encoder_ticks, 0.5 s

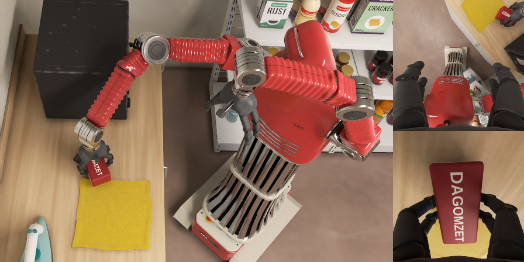R joints -63 145 29 67 -48 61 31, 610 -410 951, 0 0 -100, -93 38 0, 63, tips 18 -40 146, 18 39 146, -18 40 146, -18 -40 146. L joints 161 -10 -131 51 -10 107 -44, 398 -55 1431, 0 0 -100, 0 -100 0, 126, tips 18 74 147, 18 -74 147, -18 -74 147, -18 74 147. Torso joints 466. Camera 1056 230 2513, -45 -26 -86, -66 74 12
1329,3697,2379,2806,1501,2737,2403,63,18,-40,146,18,39,146,-18,40,146,-18,-40,146,3876,1936,554,2633,1929,3261,1543,126,18,74,147,18,-74,147,-18,-74,147,-18,74,147,466

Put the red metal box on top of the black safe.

1517,3631,2356,2884,1481,2859,2454,48,18,-10,138,18,-7,129,-18,-7,128,-18,6,129,3877,1937,554,2633,1929,3262,1544,126,18,74,147,18,-74,147,-18,-74,147,-18,74,147,465
